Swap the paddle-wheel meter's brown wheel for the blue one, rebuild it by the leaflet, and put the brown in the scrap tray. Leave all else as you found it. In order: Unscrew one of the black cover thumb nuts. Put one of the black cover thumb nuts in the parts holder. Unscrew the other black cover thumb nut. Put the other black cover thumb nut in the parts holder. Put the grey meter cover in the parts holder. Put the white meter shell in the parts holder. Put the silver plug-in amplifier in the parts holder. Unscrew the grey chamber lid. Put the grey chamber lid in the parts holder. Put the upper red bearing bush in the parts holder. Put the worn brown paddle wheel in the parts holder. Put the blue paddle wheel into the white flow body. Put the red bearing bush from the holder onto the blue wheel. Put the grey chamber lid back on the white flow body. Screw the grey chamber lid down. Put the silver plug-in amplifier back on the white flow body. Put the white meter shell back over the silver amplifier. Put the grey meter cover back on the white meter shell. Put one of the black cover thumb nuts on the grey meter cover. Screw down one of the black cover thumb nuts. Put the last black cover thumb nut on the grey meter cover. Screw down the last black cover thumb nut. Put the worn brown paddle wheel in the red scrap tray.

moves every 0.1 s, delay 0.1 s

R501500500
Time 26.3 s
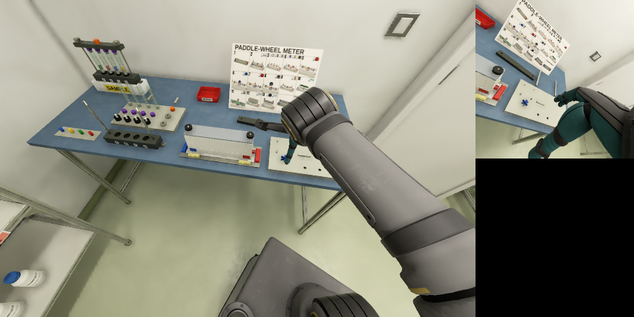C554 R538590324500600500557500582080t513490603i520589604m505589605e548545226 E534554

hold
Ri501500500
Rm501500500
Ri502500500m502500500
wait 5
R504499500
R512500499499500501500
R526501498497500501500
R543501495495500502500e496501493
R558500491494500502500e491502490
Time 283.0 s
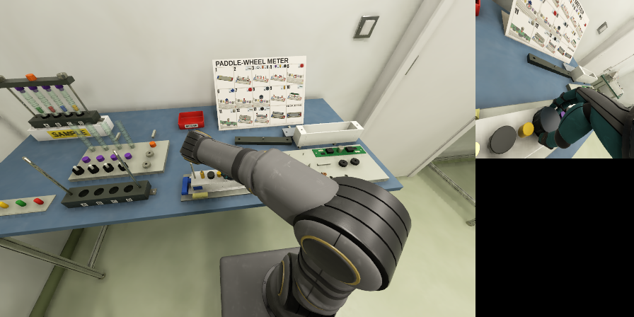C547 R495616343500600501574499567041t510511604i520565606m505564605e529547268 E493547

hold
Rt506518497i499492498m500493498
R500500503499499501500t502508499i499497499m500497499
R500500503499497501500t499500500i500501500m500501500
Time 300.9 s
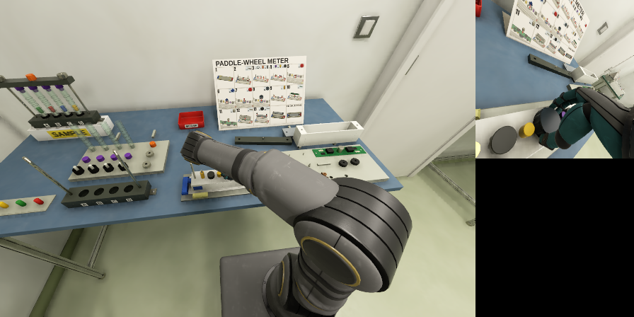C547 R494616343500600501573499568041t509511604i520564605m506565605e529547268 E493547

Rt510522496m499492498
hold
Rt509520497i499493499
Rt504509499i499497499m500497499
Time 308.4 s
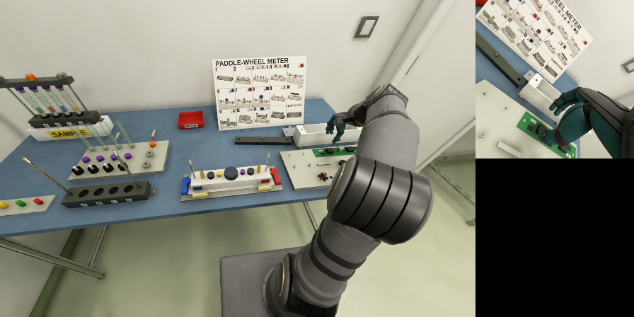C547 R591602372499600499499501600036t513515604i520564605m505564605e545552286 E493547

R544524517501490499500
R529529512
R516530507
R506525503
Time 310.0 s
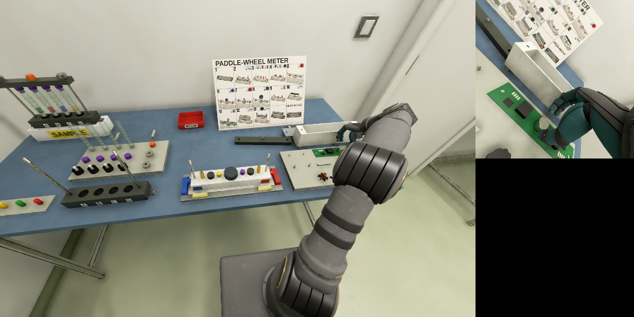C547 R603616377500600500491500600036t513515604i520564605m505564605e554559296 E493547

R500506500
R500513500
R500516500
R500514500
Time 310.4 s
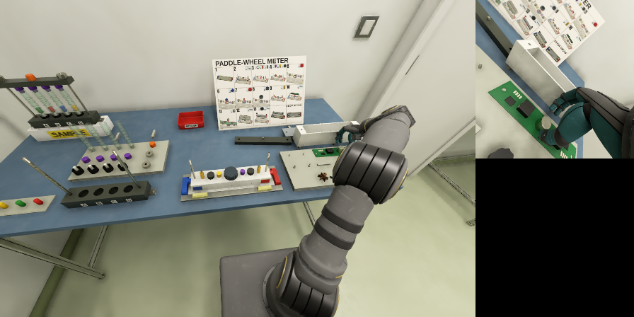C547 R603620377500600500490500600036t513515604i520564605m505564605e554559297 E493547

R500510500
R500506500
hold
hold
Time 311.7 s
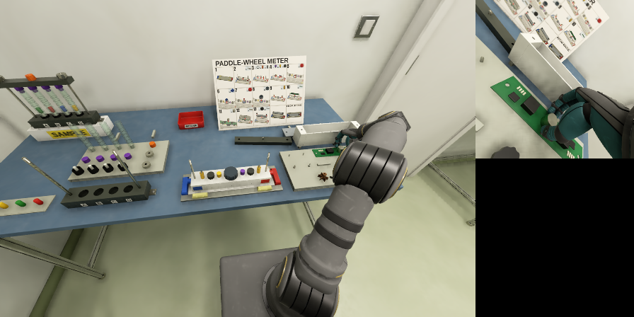C547 R603622377500600500491500600019t513522604i520555605m505554605e555559297 E493547

Rt500504500i500495500m500499500
Rt500499500i500495500
Rt500505498i500498499m500497498
Rt501511497i499496498m500494497
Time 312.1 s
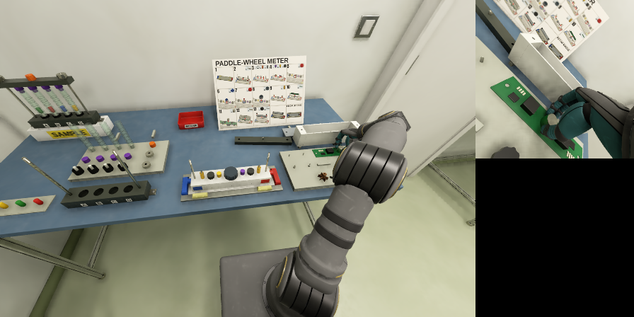C547 R603622377500600500491500600017t513522605i520551606m505553605e555559297 E493547

Rt501510498i499498499m500495499
Rt501510498i499497499m500495499
Rt500510498i500496499
hold
R499496500
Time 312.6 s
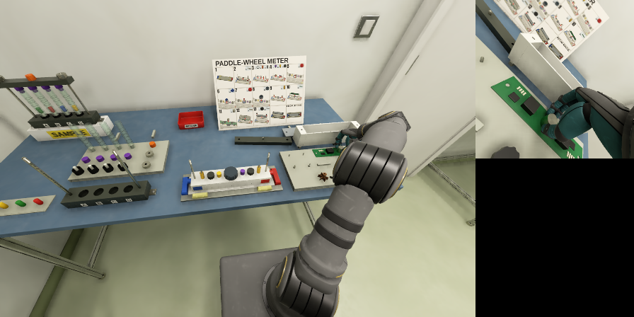C547 R603622377500600500491500600015t513524604i520552605m506553606e555559297 E493547

R499490500
R500480500
R500469500
R494458499
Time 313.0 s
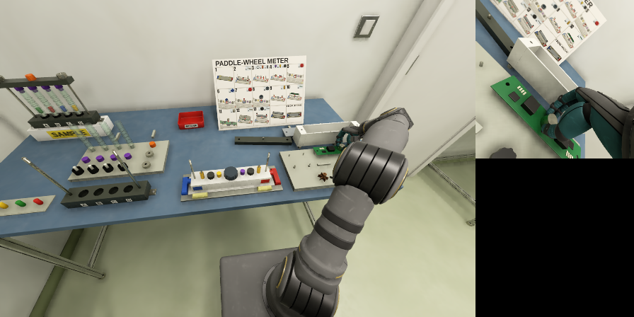C547 R603615377500600500491500600015t513524604i520551605m506553606e554559296 E493547

R482450496t501510497m499494497
R467451492t501512496i499495498m499493496
R452460488t501513496m499492497
R442470485t501514496i498494498m500492497
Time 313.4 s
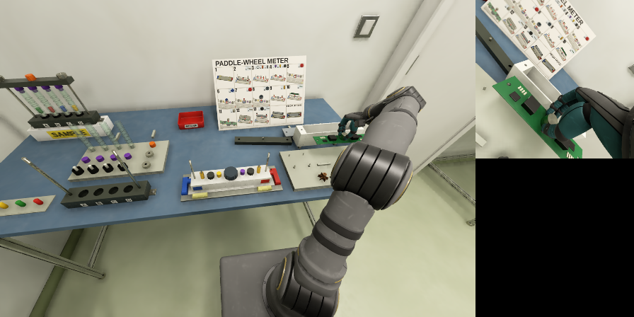C547 R591600374500600500491500600014t513525604i520551605m505552605e548554289 E493547

R437476484
R436478483
R436479484
R435481483
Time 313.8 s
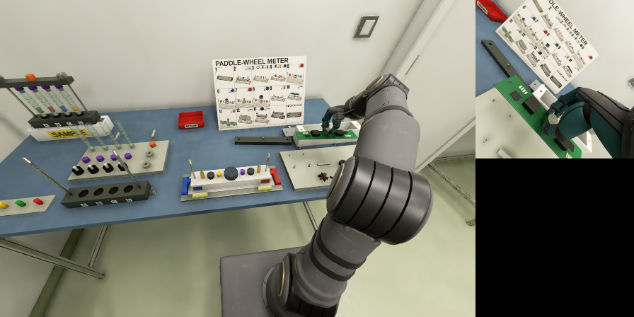C547 R569592369501600500491500600014t514525604i520551605m506552605e540548275 E493547

R435483482
R435486481
R435490479499499501500
R435494478
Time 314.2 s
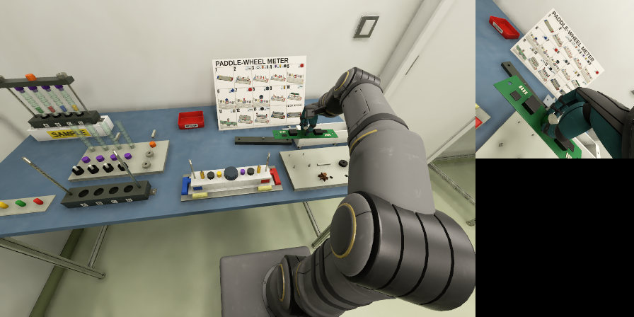C547 R547588362500600500490500600014t514525604i519551605m506552605e536547261 E493547

R435496477
R435497477500499500500
R435498477
R435498477e491504480
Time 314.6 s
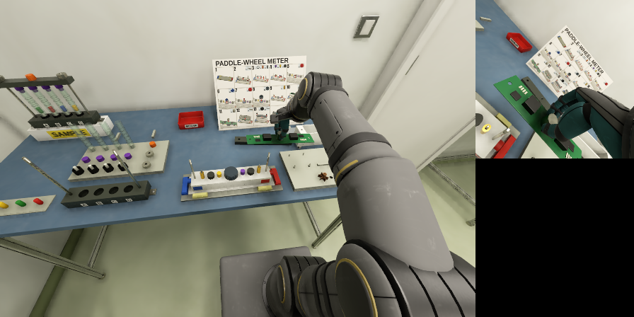C547 R527587355500600500490500599014t514525604i519551605m506552605e534548251 E493547

R436498477
R435498477499499501500
R435499477
R444508480
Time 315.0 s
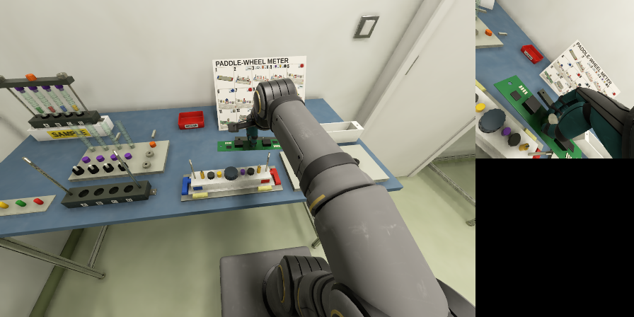C547 R505587347500600500489500599014t514525604i519551605m506552605e532550246 E493547

R460523486
R478536493
R491541497500499500500
R498535500t500513496
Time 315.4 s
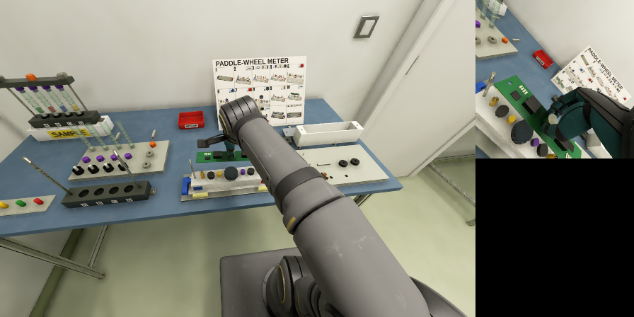C547 R494597343500600500489500599014t514525604i519551605m506552605e531550245 E493547

R500526500
R501517501
R501510501t499509497i500497499m499494497
hold
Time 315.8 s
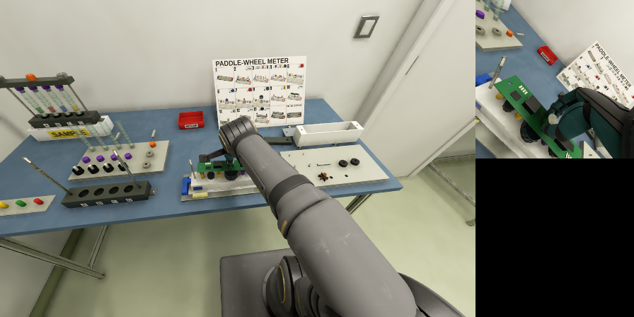C547 R494604343500600500488500599015t513525604i520551605m505552605e531550246 E493547

Rt499510497
Rt500512497i499496499m500493497
Rt500513496m500492497
Rt500514496i499495499
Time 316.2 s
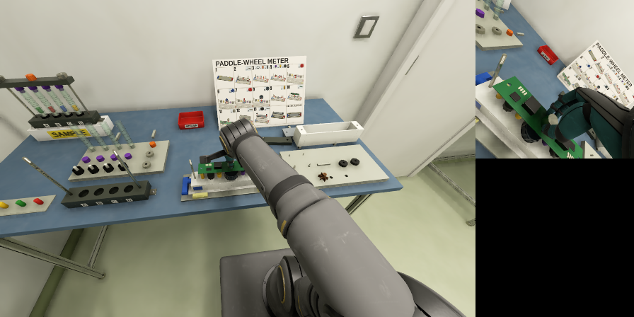C547 R494605343500600500488500599015t513525604i520551605m505552605e531550246 E493547

hold
hold
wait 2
R501500501
hold
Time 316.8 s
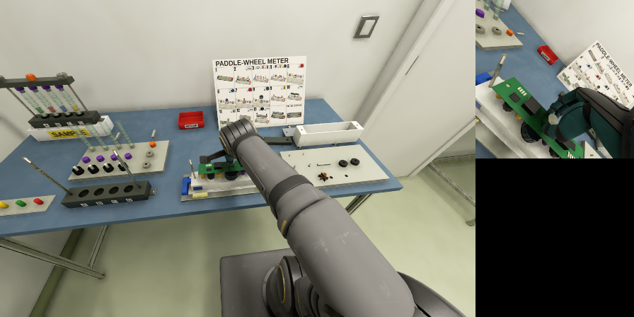C547 R494605343500600500488500599014t513525604i520551605m505553605e531550246 E493547

hold
R500501500502500501500
R500501498504500501500
R500502498504499501500
R500503499
R500504501
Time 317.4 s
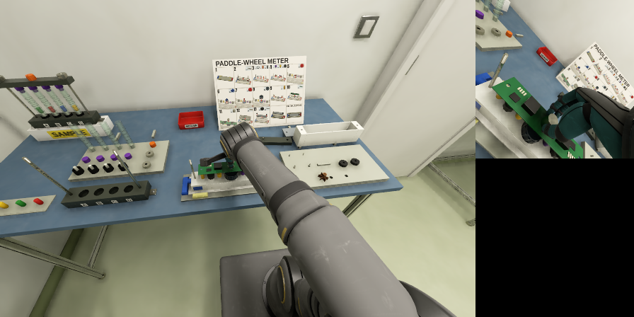C547 R494605342499600504487496599014t513525604i520551605m505553605e531551243 E493547

R500505501
R501506501
R501507501
R501506501
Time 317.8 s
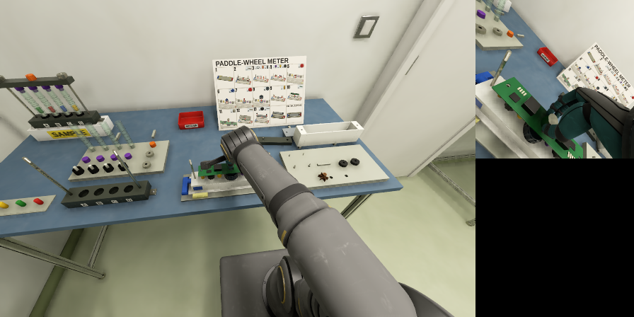C547 R494607342499600504487496599014t513525604i520551605m505553605e531550244 E493547

R500505501
hold
hold
hold
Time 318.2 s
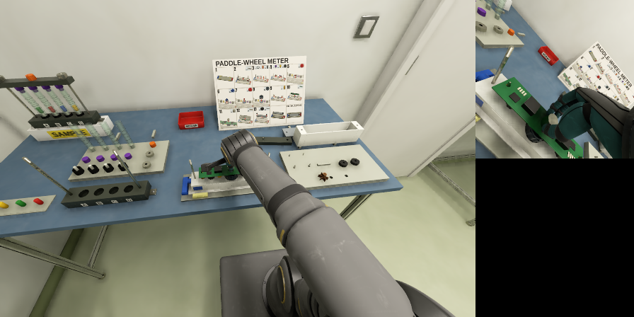C547 R494609343499600504487496599014t513525604i520551605m505553605e531550244 E493547

Rt501510497i499496498m500493497
Rt500503499i500499499m500498499
Rt500499500i500501500m500501500
Rt500499500i500502500m500502500
Rt500498500i500502500m500502500
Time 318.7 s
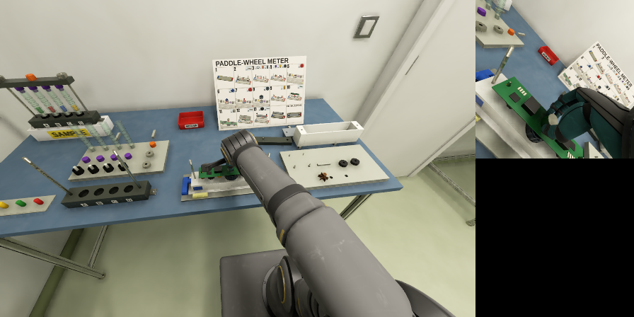C547 R494609343499600504487496599017t513523604i520552605m505554605e531550244 E493547

Rt500498500i500503500m500502500
Rt500495500i500506500m500505500
Rt500497500i500506500
hold
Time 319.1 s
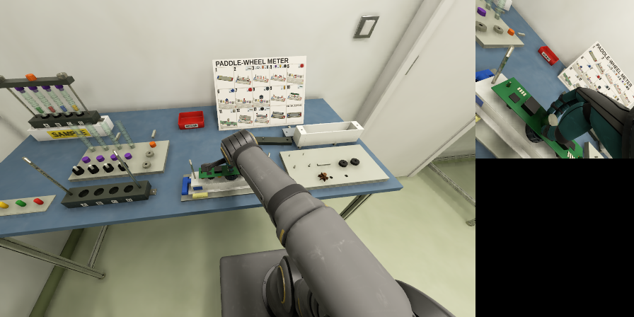C547 R494609343499600504487496599024t512520604i520556605m505558605e531550244 E493547

hold
R501499501
R501495501
R501490500
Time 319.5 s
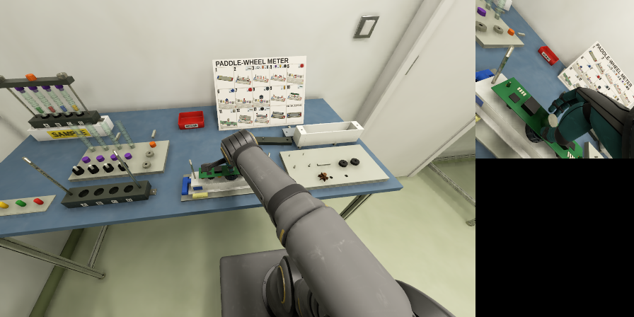C547 R494608343499600504487496599028t512519604i520559605m505560605e531550244 E493547

R501480500
R501472501
R503461502
R509455505t500497500i500503500m500503499
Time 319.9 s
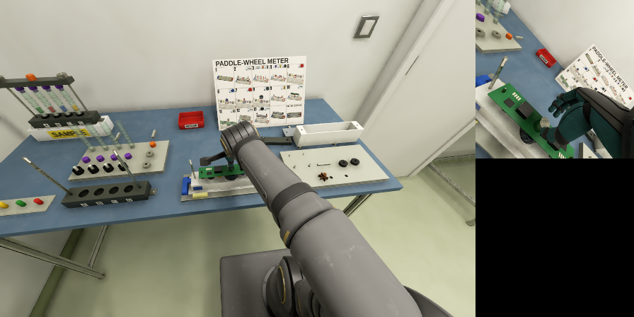C547 R494600343499600504487496599028t512519604i520559605m505560605e531551243 E493547

R526461512t500491500i500509500m500509499
R543474520t500486500i500514500m500514500
R557489526t500482500i500517500m500517500
R562497529t500485500i500515500m500514500
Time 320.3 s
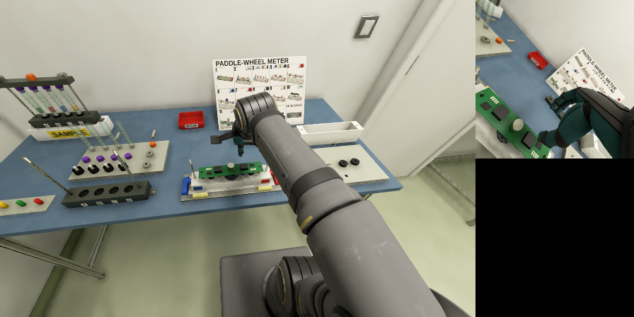C547 R506589348499600504487496599053t512507604i520572605m505573605e533550245 E493547

R563500530i500509500
R563500530
R563501529
R563501529
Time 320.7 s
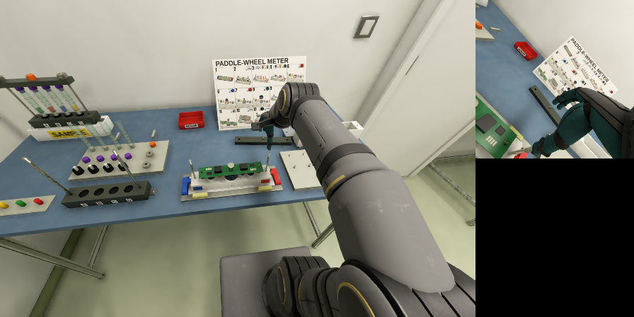C547 R527589358499600503487496599071t512497604i520581605m505581605e535548252 E493547

R563501529
R563501529
R563501530
R562502531
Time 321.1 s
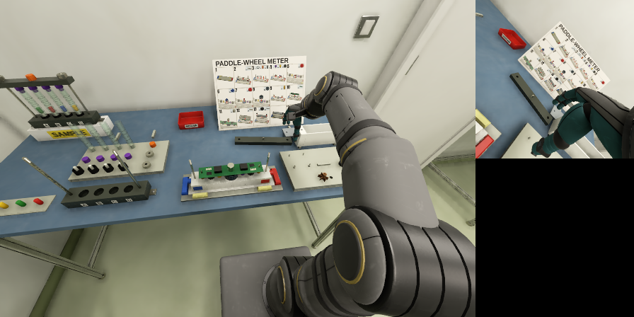C547 R548590367499600503487497599071t512497604i520581605m505581605e537547264 E493547

R561504533500501500500
R559507534
R558509537499501500500
R556511539
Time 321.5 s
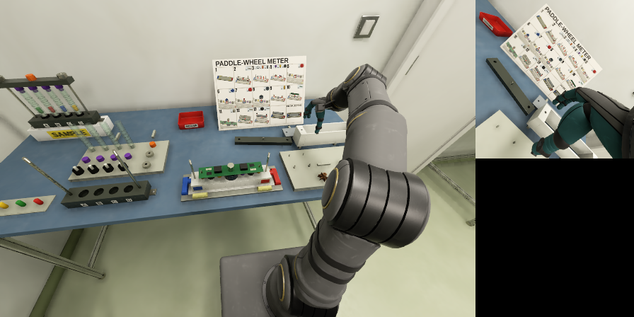C547 R569591378499600503487497599071t512497604i520581605m505581605e541550282 E493547

R555512540499501499500
R553513540499501499500
R550515538
R544518535499500499500
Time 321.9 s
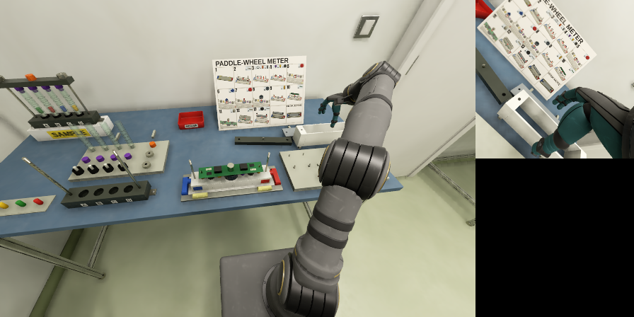C547 R587596392499600500488500599071t512497604i520581605m505581605e551561302 E493547

R532524525
R519528515
R508525506
R502519502
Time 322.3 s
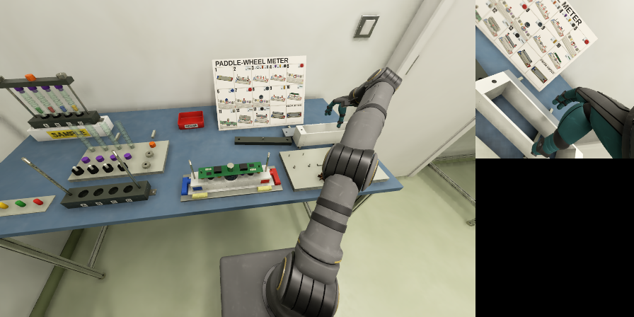C547 R596604398500600500488500599071t512497604i520581605m505581605e558572310 E493547

R500511501
R500506501
hold
R500501500
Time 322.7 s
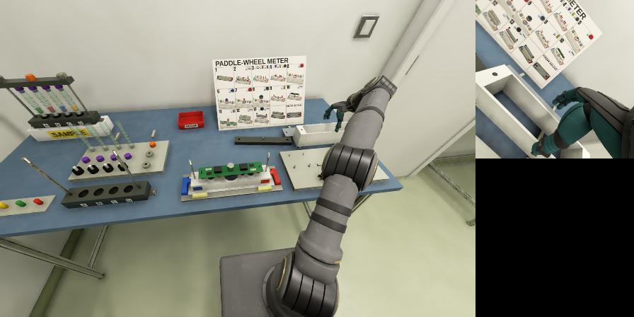C547 R596608398500600500488500599071t512497604i520581605m505581605e558571309 E493547

hold
hold
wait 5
R499507499
R499514498
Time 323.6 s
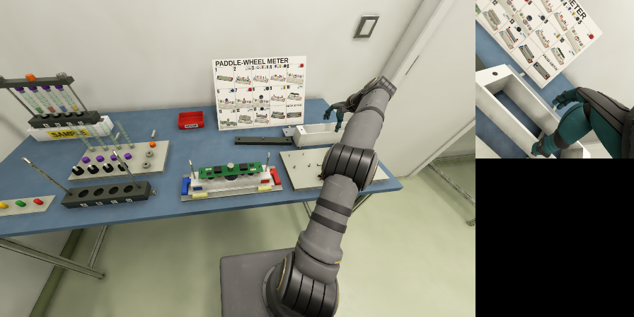C547 R596608398500600500488500599071t512497604i520581605m505581605e557571309 E493547

R499518498
R499516499
R499511499
R500506500
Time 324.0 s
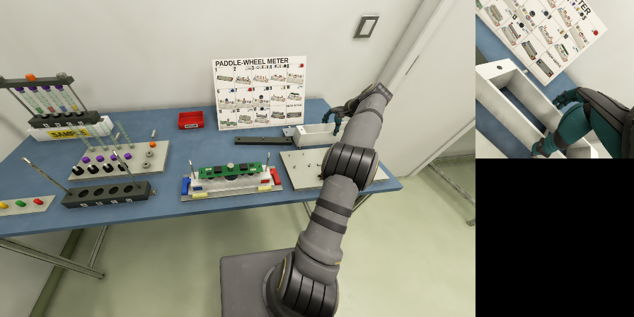C547 R596613398500600500488500599071t512497604i520581605m505581605e556569308 E493547

hold
hold
R500500500
Rt500504500i500497500m500497500
Rt500506500i500495500m500494500
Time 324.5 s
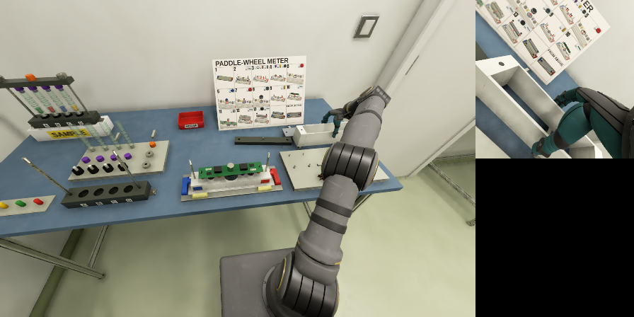C547 R596614398500600500488500599070t512498604i520581605m505581605e556569308 E493547

Ri500495500
Rt500506500i500495500m500495500
Rt500506500i500495500m500495500
Rt500506500i500495500m500495500
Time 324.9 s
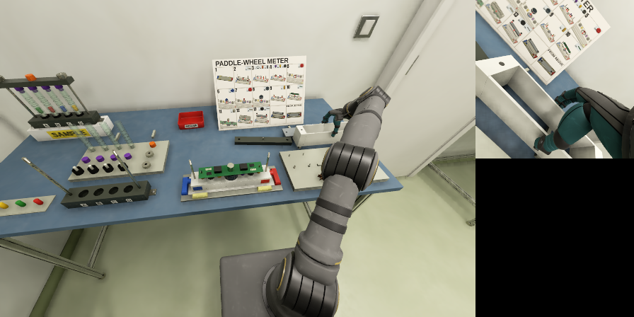C547 R596614398500600500488500599057t512505604i520575605m505574605e556569308 E493547

Rt500505500i500495500m500500501
Ri500498500m500498500
Rt501513499i499494500m500494499
Rt501521498i499490500m500489498
Rt501522498i499489500
Rt501522497i499488499m500488498
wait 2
R500493500
R500486500
R500473500
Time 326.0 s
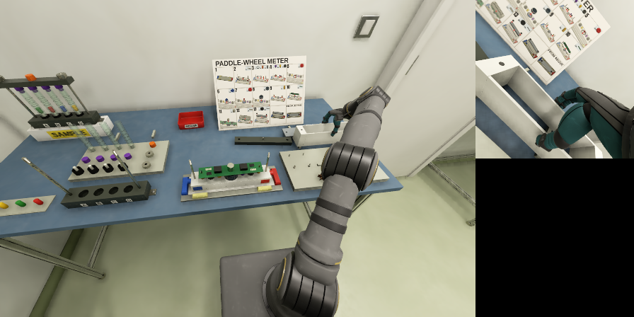C547 R596614398500600500488500599052t512507604i520572605m505572605e556569308 E493547

R498464498
R492454492
R484450484
R473453473
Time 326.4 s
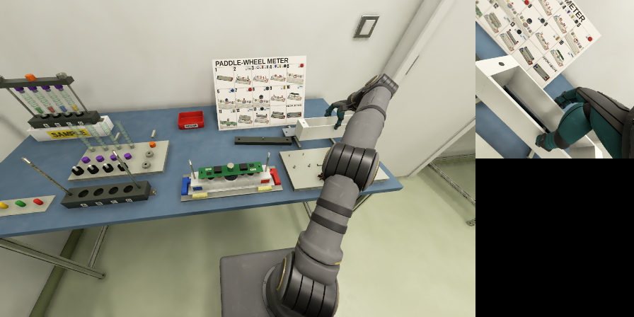C547 R594602396500600500488500599052t512507604i520572605m505572605e556567307 E493547

R464462464
R459469458
R457471456
R456472457
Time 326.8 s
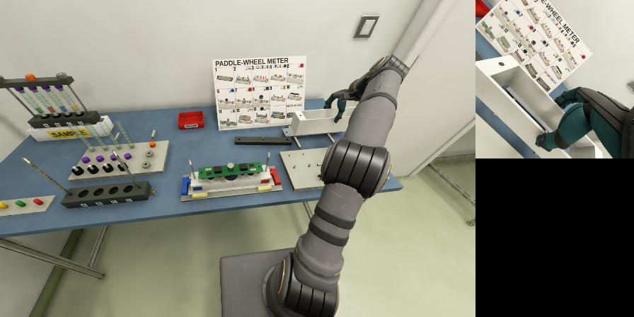C547 R583589385500600501488499599052t512507604i520572605m505572605e545554292 E493547

R455473458
R452476460
R449480463
R445484467
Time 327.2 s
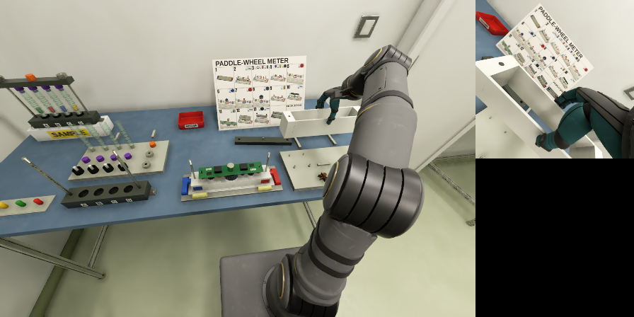C547 R567580370500600501488499599052t512507604i520572605m505572605e539548273 E493547

R442487471
R440491474
R439494477
R438496479
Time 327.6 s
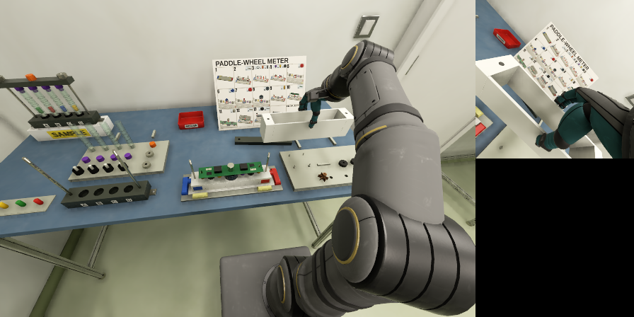C547 R547576360500600500488500599052t512507604i520572605m505572605e537547259 E493547

R437496479
R437496479
R437496479
R438496480
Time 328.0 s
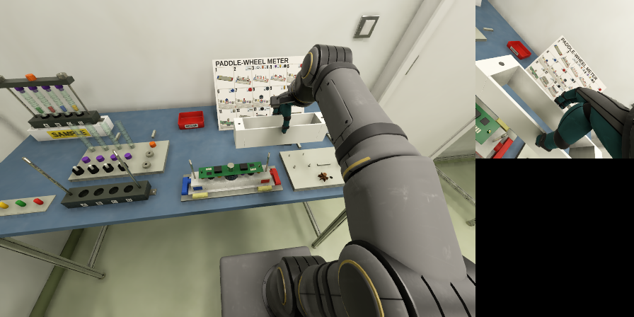C547 R525576353500600500488500599052t512507604i520572605m505572605e535548251 E493547

R439496480
R441497481
R446498482
R457504486
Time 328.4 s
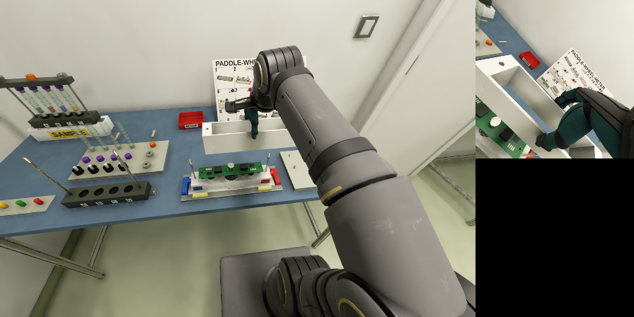C547 R504575346500600500488500599052t512507604i520572605m505572605e534549249 E493547

R469511490
R483515495
R493514498
R499510500
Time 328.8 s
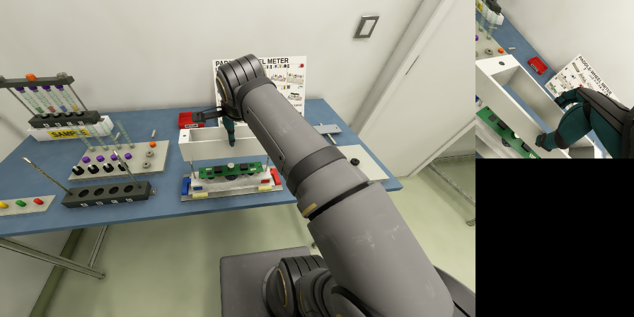C547 R494579343500600500488500599052t512507604i520572605m505572605e533549248 E493547

hold
R501502501
hold
hold
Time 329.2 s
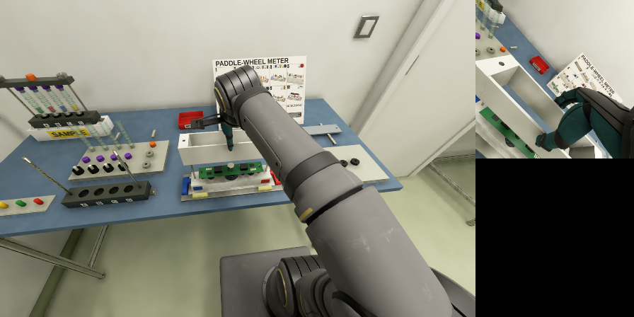C547 R494581343500600500488500599052t512507604i520572605m505572605e533549248 E493547

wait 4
R501499501
hold
hold
R501500500
R502501500499500499500
R501503500
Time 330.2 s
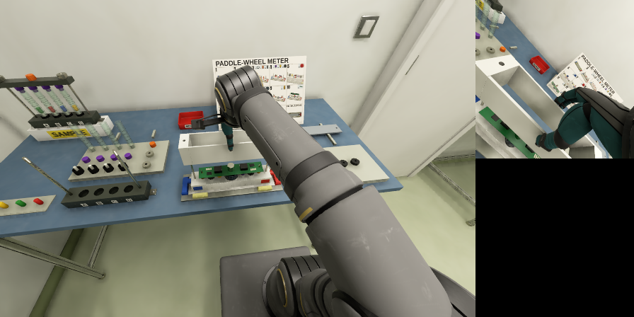C547 R494581343500600500488500599052t512507604i520572605m505572605e533549248 E493547

R501504500
R501506500
R501507500
R501506501
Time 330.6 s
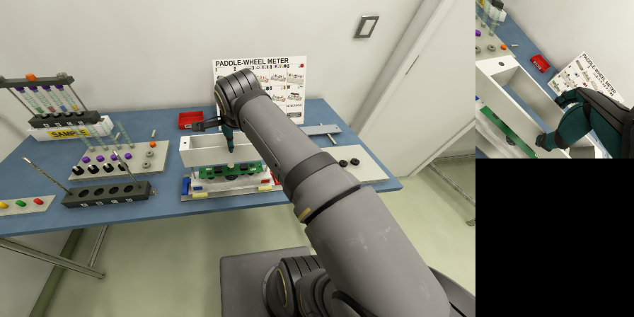C547 R494583342501600499488501599052t512507604i520572605m505572605e534549248 E493547

hold
hold
hold
R500500500
